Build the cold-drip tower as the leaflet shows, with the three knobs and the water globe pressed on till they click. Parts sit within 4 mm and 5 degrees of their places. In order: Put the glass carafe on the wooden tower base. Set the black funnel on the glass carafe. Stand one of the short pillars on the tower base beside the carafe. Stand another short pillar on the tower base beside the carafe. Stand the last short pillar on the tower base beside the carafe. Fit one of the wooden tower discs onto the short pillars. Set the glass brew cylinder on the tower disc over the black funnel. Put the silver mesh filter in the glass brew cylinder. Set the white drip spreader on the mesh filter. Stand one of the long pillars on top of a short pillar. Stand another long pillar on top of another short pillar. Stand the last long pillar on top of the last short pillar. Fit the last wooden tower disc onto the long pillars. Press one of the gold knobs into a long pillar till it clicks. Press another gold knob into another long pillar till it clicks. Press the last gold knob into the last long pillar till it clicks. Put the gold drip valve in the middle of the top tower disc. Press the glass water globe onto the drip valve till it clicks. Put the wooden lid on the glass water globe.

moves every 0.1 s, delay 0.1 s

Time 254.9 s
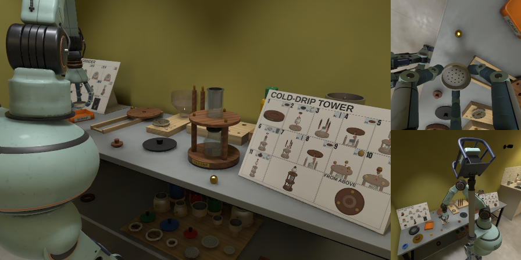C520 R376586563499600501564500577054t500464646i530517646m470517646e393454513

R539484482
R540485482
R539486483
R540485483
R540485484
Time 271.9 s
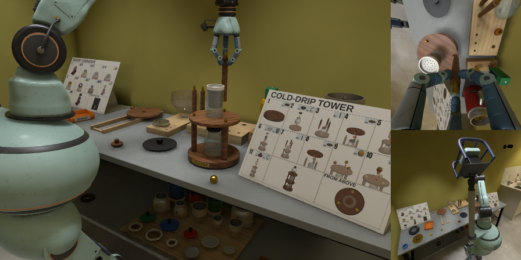C520 R524538523500600501589500546015t500484645i513507645m487507645e451451483

R502504495
R501505496
R501505498
R500505499
R500505499
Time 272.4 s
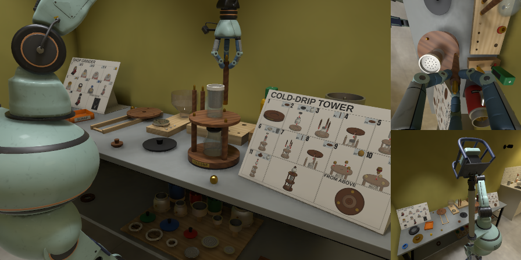C520 R525541521500600500589500546015t500484645i513507645m487507645e451452482

R500503500
hold
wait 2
R500500500
R499501499
R499502499
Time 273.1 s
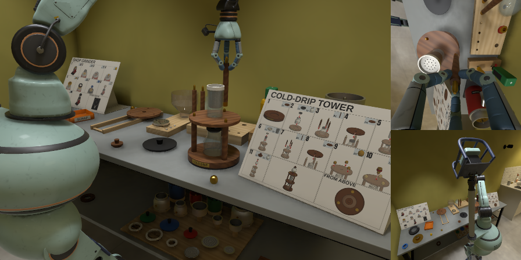C520 R525542520500600500589500546015t500484645i513507645m487507645e452452482

R499503499
R500503499
R500503500
R500504500t500510495i489492494
R500504500
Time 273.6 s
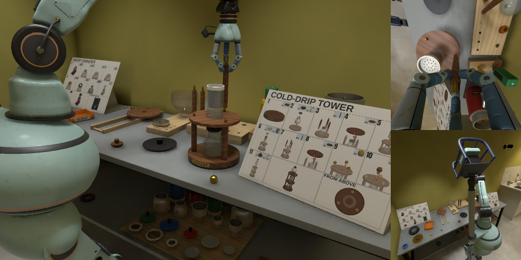C520 R525544520500600500589500546015t500484645i513507645m487507645e452452482

R500504500
R500504500
R500504500
R500504500
R500504500
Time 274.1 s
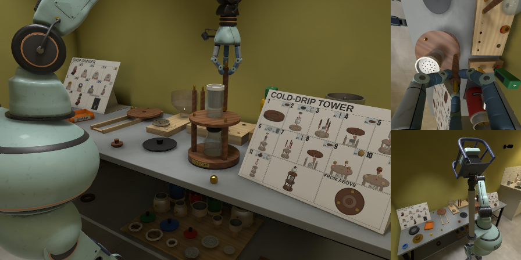C520 R525546520500600500589500546015t500484645i513507645m487507645e452452482

R500504500
R500504500
R500503500
R500503500
R500500500
hold
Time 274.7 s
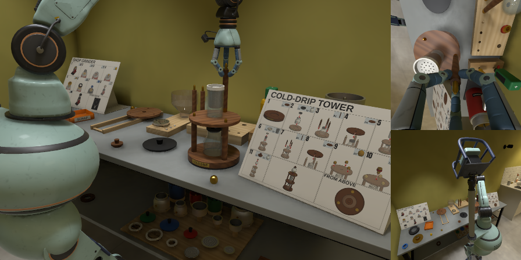C520 R525547520500600500589500546015t500484645i513507645m487507645e453453483

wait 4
Rt500506498i493496497m507495497
Rt500501500i499500500m501500500
Rt500498500i502501500m498501500
Rt500496500i503502500m497502500
Rt500491500i508505500m492504500
Rt500491501i509505501m491505501
Rt500494501i507504501m493504501
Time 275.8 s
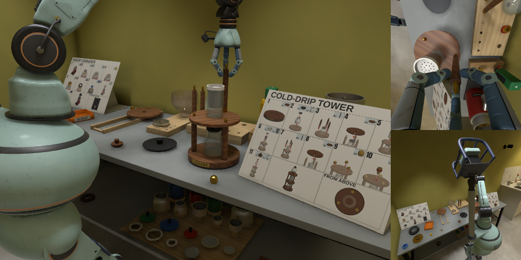C520 R525547520500600500589500546024t500479646i517509646m483510646e453453483

hold
hold
Ri501501500
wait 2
R499496500
R499492500
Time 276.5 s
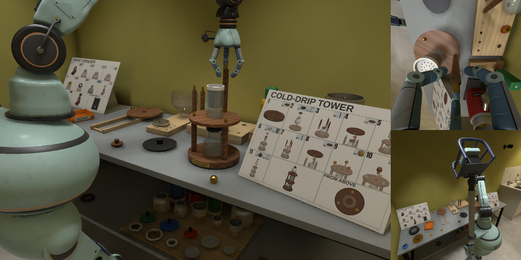C520 R524546520500600500589500546039t500473647i524514646m476513646e452453483

R499488500
R500485500
R500481500
R500478500
R499473502
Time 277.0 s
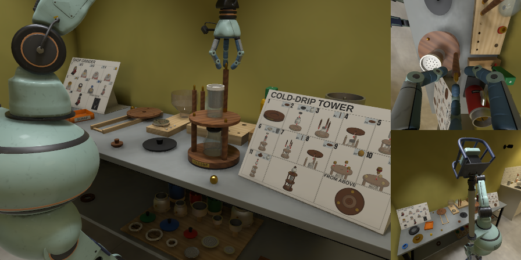C520 R524539520500600500589500546039t500473647i524514646m476513646e451451482

R497472507
R493481518
R489493528t500501500i499500500m501500500
R487501534
R486505536
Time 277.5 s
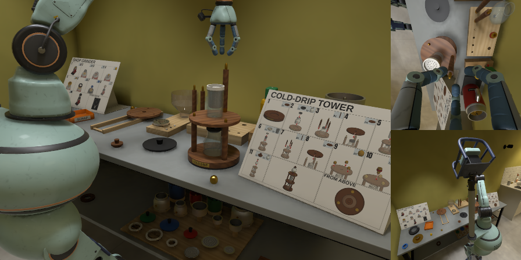C520 R520529529500600500589500546038t500473647i524514646m477513646e448450483

R486507535
R487508534
R488512533m499500500
R488516532m500500501
R488519531m500500501
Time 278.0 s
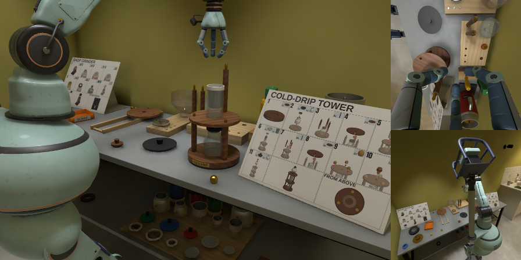C520 R512535550500600500589500546037t500474647i523514646m477513647e448456494

R489520531m501500500
R490521531
R490520531m500500499
R490521528
R491523523t500501500m501499500
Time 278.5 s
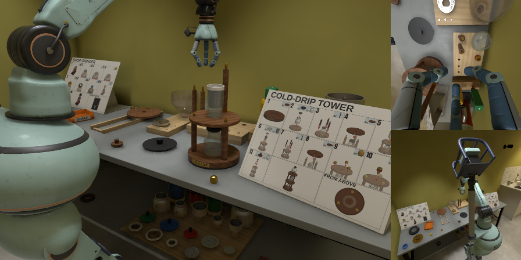C520 R507545565500600500589500546037t500474647i523514646m478513646e449463502

R494526515i499499500m500499500
R497528508
R499527503
R500525501
R501523500m500501500
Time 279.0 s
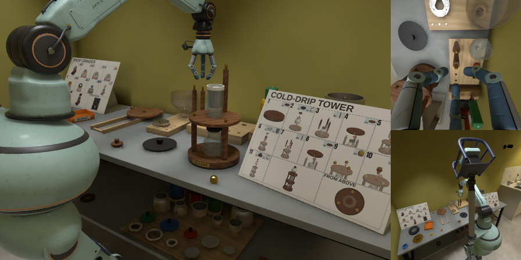C520 R505561571500600500589500546035t500475647i522513646m478512646e450471509

R500522500
R500520500
R500517499
R501514499
R501512500
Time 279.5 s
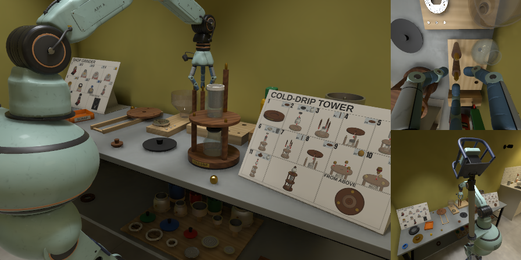C520 R505571571500600500589500546035t500475647i522513646m478513646e452475510

R500510500
R500509499
R500507500
R501506500
R500506501
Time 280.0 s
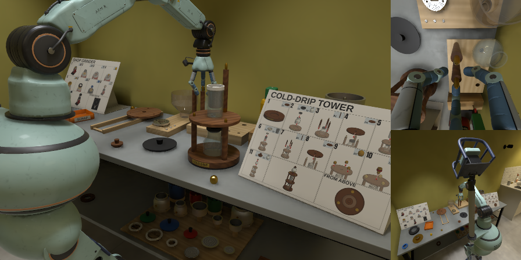C520 R505575571500600500589500546035t500475647i522513646m478513646e453477511

R500505501
R500503500
hold
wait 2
Rt500502499i498499499m502499499
Rt500506498i492496497m507495497
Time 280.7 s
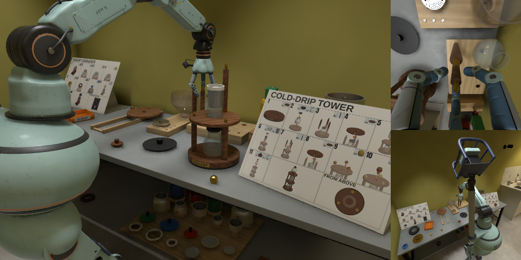C520 R505577571500600500589500546035t500475647i522513646m478513646e453478511

Rt500502499i498499499m502498499
Rt500505499i493496498m507496498
Rt500497501i503502502m497502502
Rt500502499i497498499m503499499
Rt500502501i500500502m500500502
Rt500509501i493496501m507496501
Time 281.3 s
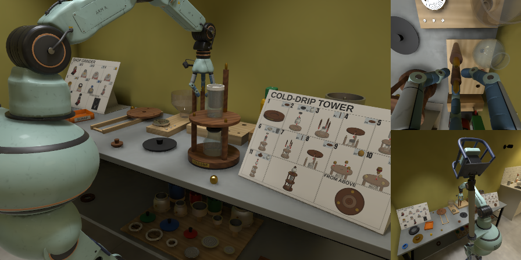C520 R505577571500600500589500546026t500478645i518510645m482510645e453478511

Rt500506502i496498502m504497502
Rt500503499i494496498m506497498
Rt500507495i489493493m511494493
Rt500511493i484491490m515491490
Ri485492491
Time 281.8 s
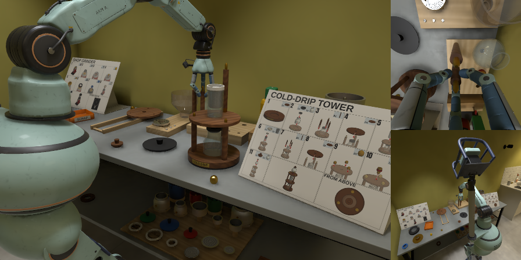C520 R505577571500600500589500546016t500484646i514507646m486508646e453478511

Rt500510495i486493492
hold
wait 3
R499494500
R499488500
R500480499
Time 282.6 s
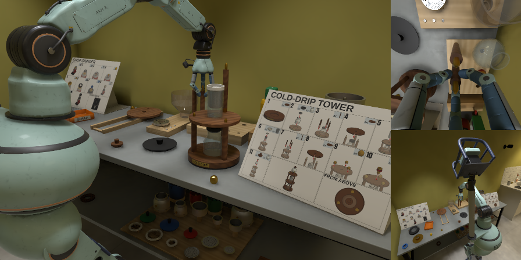C520 R505576571500600500589500546015t500484645i513507646m487507646e453477511

R501474498
R501467497
R502462495
R508460490
R513460485
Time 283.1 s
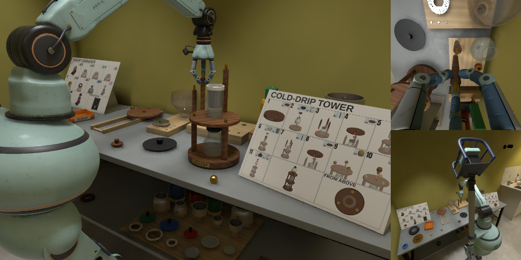C520 R506561569500600501589500546015t500484645i513507646m487507645e450470508

R517462480
R520465477
R521467474
R521469473
R523475470
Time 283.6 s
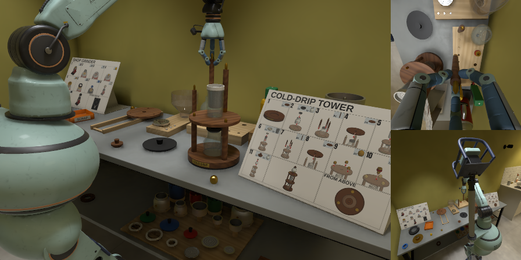C520 R515541558500600501589500546015t500484645i513507646m487507645e452464500

R526483467
R528491464
R528496461
R524499459
R521499457
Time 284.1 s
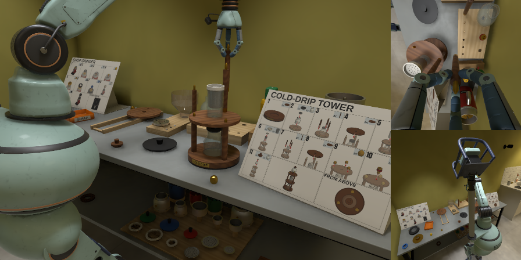C520 R531532537499600501589500546015t500484645i513507646m487507645e458462489

R515499455
R511500454
R506500454
R503500455
R495499459
